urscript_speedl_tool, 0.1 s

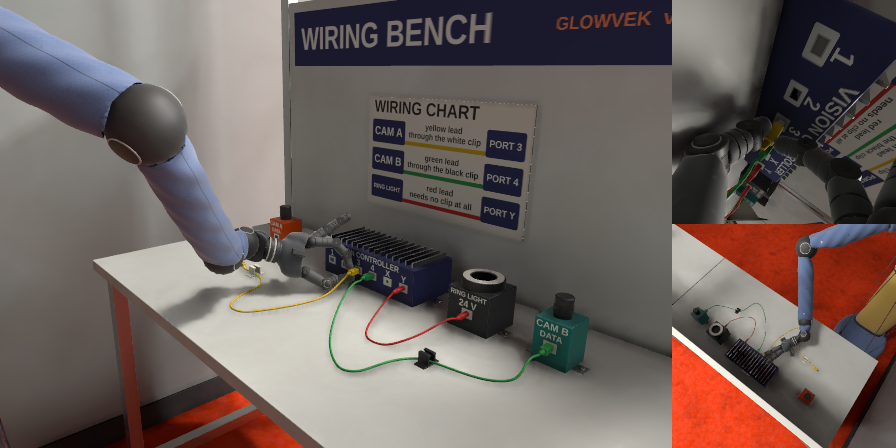R 30 467 1245, 94 29 21, 16 -86 48, 67, tips 0 -26 181, 15 127 155, -15 0 168. Base. Camera 518, 0 28 96, 100 -1 0

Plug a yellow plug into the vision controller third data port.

speedl(in_tool([0.002, 0.004, 0.007, 0.00, 0.00, 0.00]), a=5)
rq_move(168)
set_thumb([0.000, 0.000, 0.000])
set_index([0.000, 0.000, 0.000])
set_middle([0.000, 0.000, 0.000])
set_base([0.000, 0.000, 0.00])
